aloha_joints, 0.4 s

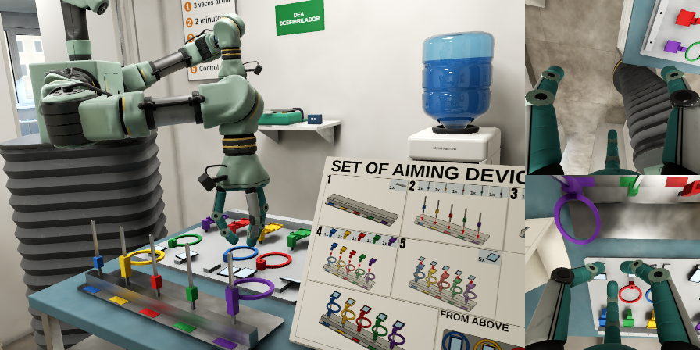R joints 69 73 -66 78 -137 113 37, 455 -583 125, 0 -5 -100, -34 94 -5, 28, tips 0 -22 146, 19 11 147, -19 11 146. L joints 110 23 -89 102 -109 116 -49, 449 64 307, 0 0 -100, 0 -100 0, 142, tips 0 82 147, 71 -41 147, -71 -41 147. Torso joints 426. Base. Camera 455 -1375 407, 4 98 -21, 100 -6 -6
[1.927, 0.403, -1.558, 1.775, -1.896, 2.028, -0.858, 1.00, 0.000, 0.082, 0.147, 0.071, -0.041, 0.147, -0.071, -0.041, 0.147, 1.212, 1.269, -1.153, 1.359, -2.392, 1.977, 0.639, 0.20, 0.000, -0.022, 0.146, 0.019, 0.011, 0.147, -0.019, 0.011, 0.146, 0.426, 0.000, 0.000, 0.000]

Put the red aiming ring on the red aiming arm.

[1.928, 0.403, -1.557, 1.776, -1.896, 2.028, -0.858, 1.00, 0.000, 0.082, 0.147, 0.071, -0.041, 0.147, -0.071, -0.041, 0.147, 1.106, 1.166, -1.147, 1.509, -2.361, 1.885, 0.930, 0.20, 0.000, -0.022, 0.146, 0.019, 0.011, 0.147, -0.020, 0.011, 0.146, 0.426, 0.000, 0.000, 0.000]
